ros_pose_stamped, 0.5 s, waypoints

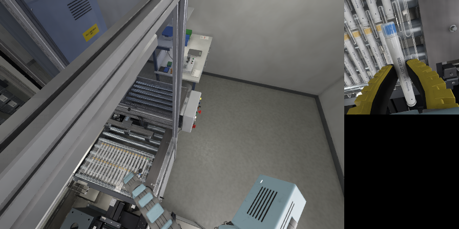R 211 621 115, 0 5 -100, 2 -100 -5, 16. Base. Camera 167 294 1379, 51 17 -84, 32 -95 0
pose: {position: {x: 0.2108, y: 0.6208, z: 0.1148}, orientation: {x: -1.000, y: -0.009, z: 0.001, w: 0.027}}
gripper: {position: 0.0164}
base: {forward: 0.0000, left: 0.0000, turn_left: 0.000}

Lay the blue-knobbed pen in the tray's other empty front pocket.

pose: {position: {x: 0.2137, y: 0.6259, z: 0.0958}, orientation: {x: -0.999, y: -0.008, z: 0.000, w: 0.042}}
gripper: {position: 0.0119}
base: {forward: 0.0001, left: 0.0000, turn_left: 0.000}
